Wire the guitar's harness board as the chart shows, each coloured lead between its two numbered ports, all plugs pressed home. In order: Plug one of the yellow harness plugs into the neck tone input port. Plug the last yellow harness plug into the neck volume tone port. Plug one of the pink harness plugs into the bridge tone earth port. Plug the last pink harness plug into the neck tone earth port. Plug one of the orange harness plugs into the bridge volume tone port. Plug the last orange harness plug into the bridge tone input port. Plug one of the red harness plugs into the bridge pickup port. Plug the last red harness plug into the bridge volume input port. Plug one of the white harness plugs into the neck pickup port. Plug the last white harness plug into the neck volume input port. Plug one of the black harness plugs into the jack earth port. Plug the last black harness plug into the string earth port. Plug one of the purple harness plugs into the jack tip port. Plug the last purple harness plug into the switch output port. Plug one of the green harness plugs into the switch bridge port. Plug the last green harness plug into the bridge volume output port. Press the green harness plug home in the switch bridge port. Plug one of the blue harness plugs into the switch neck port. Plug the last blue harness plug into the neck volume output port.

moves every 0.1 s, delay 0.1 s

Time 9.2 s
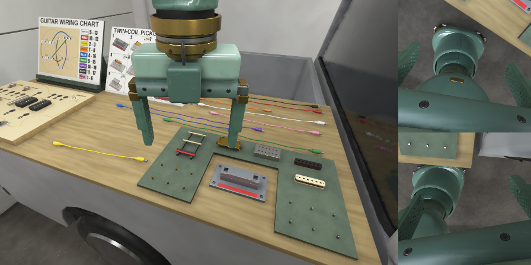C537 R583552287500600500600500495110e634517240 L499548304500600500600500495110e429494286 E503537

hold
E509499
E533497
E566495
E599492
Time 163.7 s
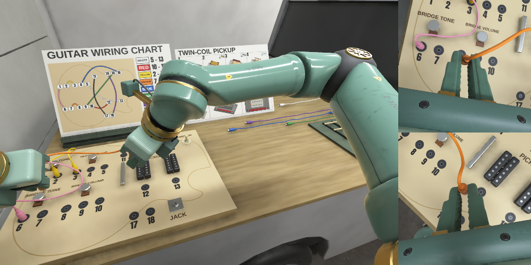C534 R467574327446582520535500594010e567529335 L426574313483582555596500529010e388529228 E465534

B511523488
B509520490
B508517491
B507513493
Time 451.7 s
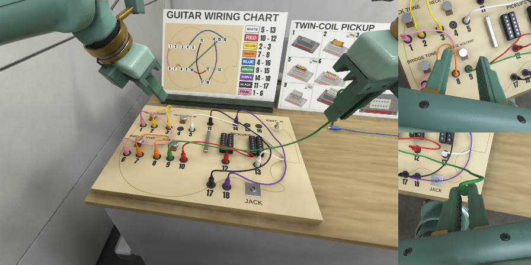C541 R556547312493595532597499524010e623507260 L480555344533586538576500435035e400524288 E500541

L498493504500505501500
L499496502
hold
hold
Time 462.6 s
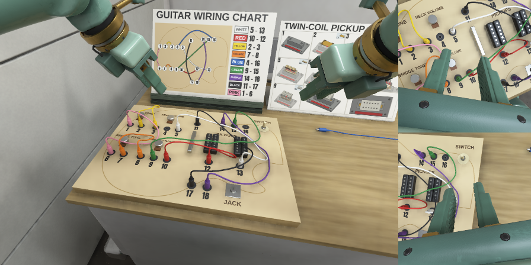C541 R558551335491581558599500515024e623514263 L479552345534587536572500431035e399524289 E500541

B501447509
B501443510
B501441510
B502439511
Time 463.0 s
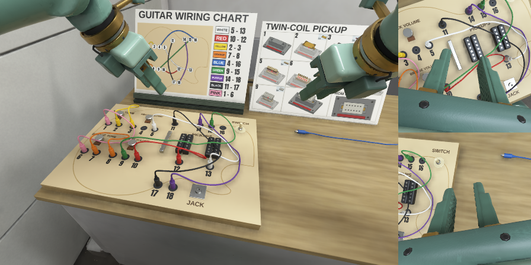C541 R558551335491581558599500515024e621514263 L479552346534587536572500431035e398524289 E500541

B502437511
B501438511
B501438511
B501440510
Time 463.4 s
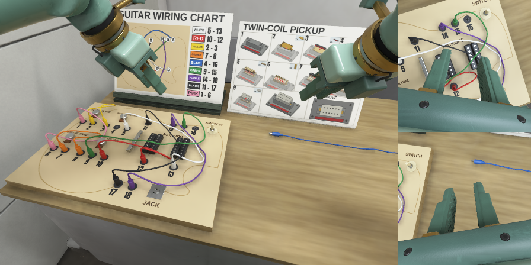C541 R558552335491581558599500515024e621514263 L479552345534587536572500431035e398524289 E500541

B501443509
B501447509
B501453508
B501458507
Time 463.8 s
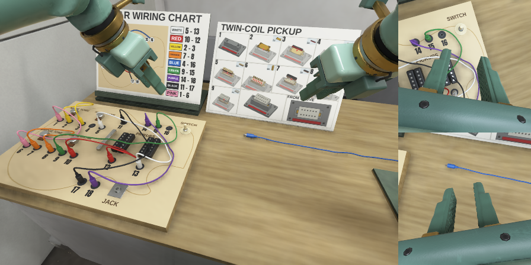C541 R558552335491581558599500515024e622514264 L479552346534587536572500431035e398524289 E500541

B501463507
B501470506
B501477504
B500485502
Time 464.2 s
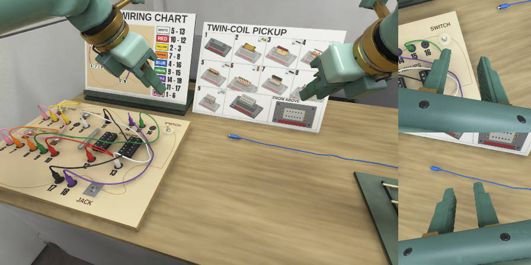C541 R558552335491581558599500515024e623514264 L479552346534587536572500431035e399524289 E500541

B500493501
hold
hold
hold
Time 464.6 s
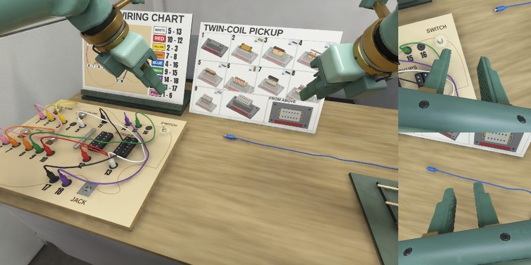C541 R558551335491581558599500515024e624514264 L479552346534587536572500431035e401524289 E500541

hold
E497498
E481489
E461477
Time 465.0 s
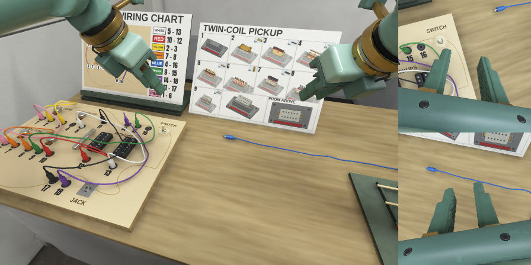C541 R558552335490581558599500516024e624514265 L478552345534587536573500431035e400524288 E499541

E450471
E459476
hold
hold
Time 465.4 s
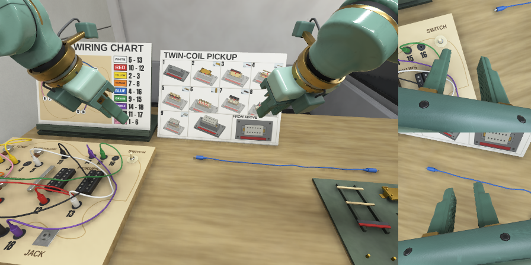C535 R537554343480581556594500534024e615517285 L458555338527587542584500445035e391526268 E489535

hold
hold
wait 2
R499500500499501501500
R497500500498502503500
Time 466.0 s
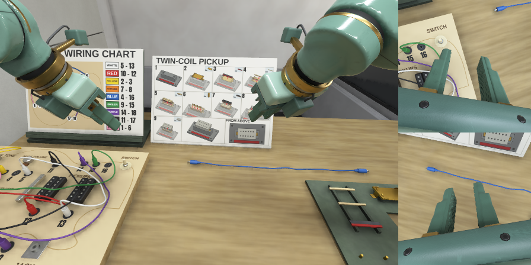C534 R535554343479581555594500535024e614517288 L455555337526587542585500447035e390527266 E488534

R495500501496504505500
R493500502495505506500
R490501503493507508500
R488501503491508510500
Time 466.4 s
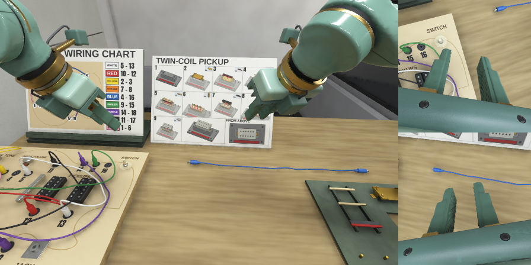C534 R533555344476582551595510529024e613517289 L455555337526587542585500447035e390527266 E488534

R487501503491509512500
R487501504490510512500
R486502504490510512500
R486503504490509511500
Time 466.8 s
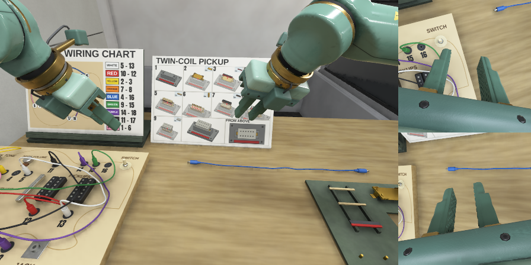C534 R527555346468585543595529512024e610519293 L455555337526587542585500447035e390527266 E488534

R487503503490510511500
R487503503489510511500
R487504503489510511500
R488505504489510510500
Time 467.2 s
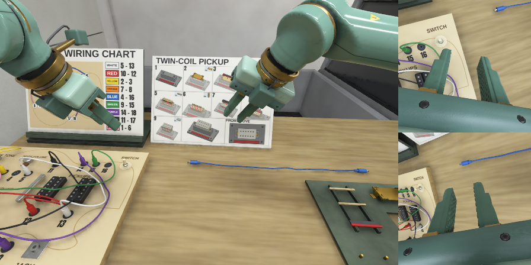C534 R521557348460585534589545492024e607522296 L455555337526587542585500447035e390527266 E488534

R489505504489510510500
R489506503489510510500
R489507503489510510500
R489507503489510510500
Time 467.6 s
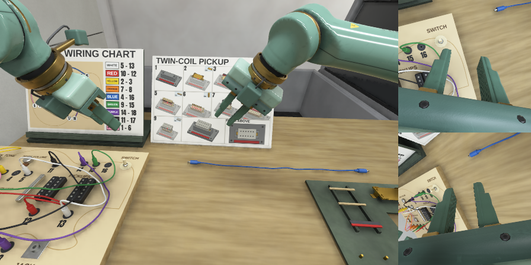C534 R516560350452584527579554470024e604525299 L455555337526587542585500447035e390527266 E488534

R489508503489510509500
R489508503489511509500
R490509503488511509500
R491510504488510509500
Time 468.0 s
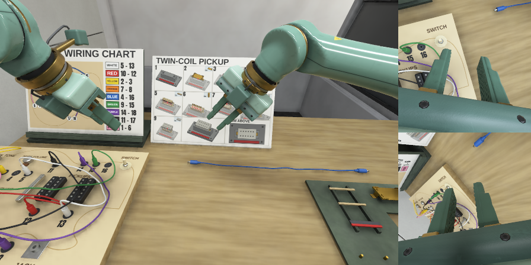C534 R511563351445581521565557449024e602530302 L455555337526587542585500447035e390527266 E488534

R491511504488510509500
R490511504488511508500
R490511504488511508500
R491512504488510508500
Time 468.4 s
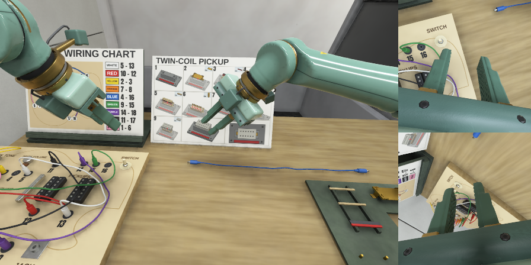C534 R507568353438577515548553430024e601535304 L455555337526587542585500447035e390527266 E488534

R493513505488510508500
R493513505488511508500
R493514505487511508500
R492515505487511508504
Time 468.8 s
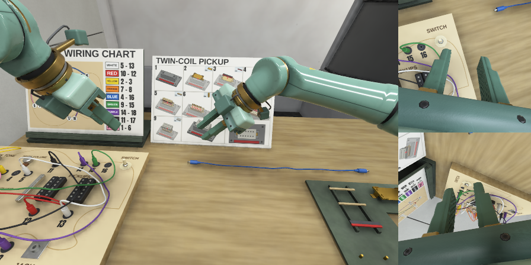C534 R504574356431572512530542414024e599541305 L455555337526587542585500447035e390527266 E488534

R493516505488510507500
R494516504488510507497e498511501
R495516505487511507500
R495516505487511507500
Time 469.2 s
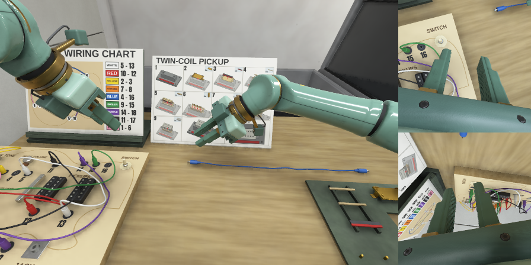C534 R501581358425566510512527404025e597547306 L455555337526587542585500447035e390527266 E488534

R495517505487510507500
R496516505488510507500
R497514504490508505500
R497511503492506504500
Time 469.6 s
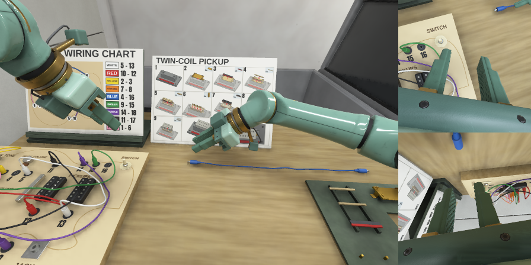C534 R499589361420560509495508400025e596553306 L455555337526587542585500447035e390527266 E488534

R498507502494505503500
R499505501496504502500
R500502500
hold
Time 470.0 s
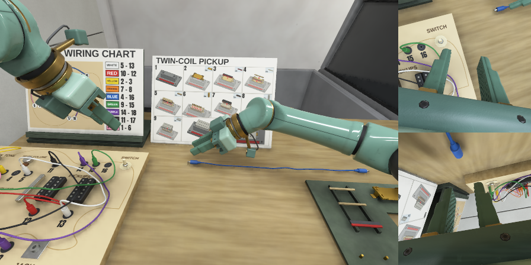C534 R498592362419558510488500401025e595556306 L455555337526587542585500447035e390527266 E488534

hold
R500501499
R500503499
R501506499500499500500
R501508500
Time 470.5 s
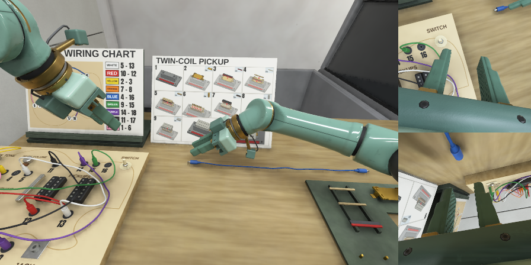C534 R498593361419558510488500401025e595557306 L455555337526587542585500447035e390527266 E488534

R500511500
R500514499
R500515499500499500500
R500514499
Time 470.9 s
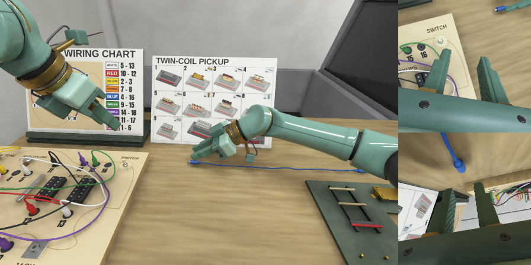C534 R498598362419558509489500401025e595560306 L455555337526587542585500447035e390527266 E488534

R500512499500499500500
R500510499
R500507499
R500504500
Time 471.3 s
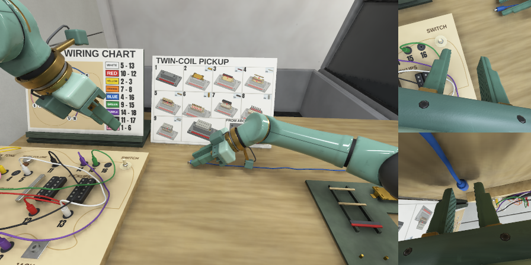C534 R498603361419557508491500400025e593563306 L455555337526587542585500447035e390527266 E488534

hold
hold
R501500499501500500475
hold
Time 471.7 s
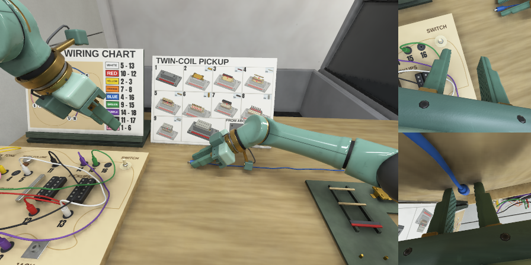C534 R498604361419557508491500400025e593563306 L455555337526587542585500447035e390527266 E488534

R500500500500500500500
R500500500
hold
hold
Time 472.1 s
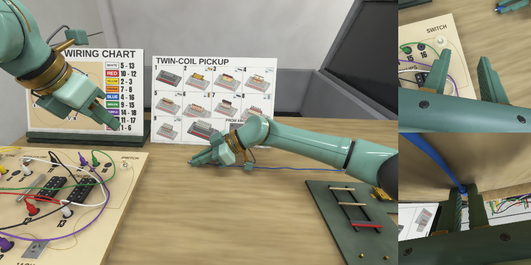C534 R498604361418557508491500400010e593563306 L455555337526587542585500447035e390527266 E488534

R500497500
R500495499
R500491499501499500500
R500489499502498499500
R500487499503498499500
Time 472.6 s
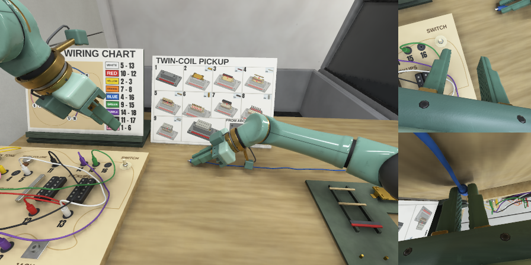C534 R498603361418557508491501400010e594562306 L455555337526587542585500447035e390527266 E488534

R501485499504497499500
R501483499506496498500
R501480499507496498500
R501478498508495497500
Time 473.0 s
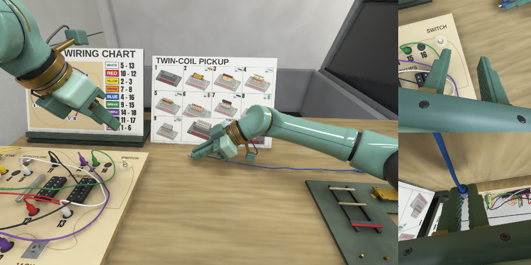C534 R498596361419559508496507400010e594559306 L455555337526587542585500447035e390527266 E488534

R501476498509494497500
R501474498510493496500
R502472498511493496500
R503472497512492495500
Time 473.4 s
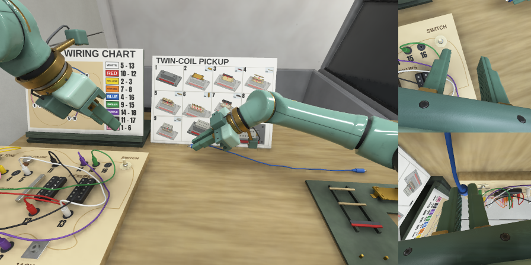C534 R499586361422561509505520402010e595553307 L455555337526587542585500447035e390527266 E488534

R502472497513491495500
R502472498514491495500
R502472497514491494500
R503472497515491494500
